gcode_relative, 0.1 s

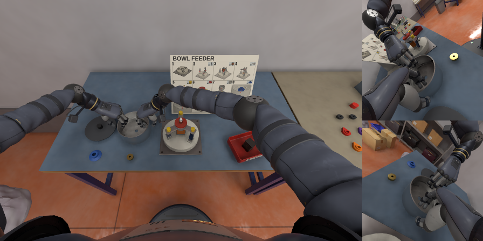R 530 157 63, 0 1 -100, 0 100 1, 27, tips 15 26 124, 23 68 126, 7 68 125, -10 40 66, -21 39 60. L 530 302 63, 0 0 -100, -1 100 0, 29, tips 15 -24 124, 24 -68 125, 6 -68 125, -10 -40 66, -21 -39 60. Base. Head 0 55. Camera 122 0 679, 57 0 -82, 0 -100 0

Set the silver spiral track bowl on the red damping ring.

T1 G91 G1 X0.0 Y0.0 Z0.0 A0.0 B0.0 C0.0 S16.7
T1 M100 (index) 0.0 -1.0 0.0
T2 G91 G1 X0.0 Y0.0 Z0.0 A0.0 B0.0 C0.0 S20.0
T2 M100 (thumb) 0.0 -2.1 0.0
T2 M100 (index) 0.0 1.4 0.0
T2 M100 (middle) 0.0 1.4 0.0
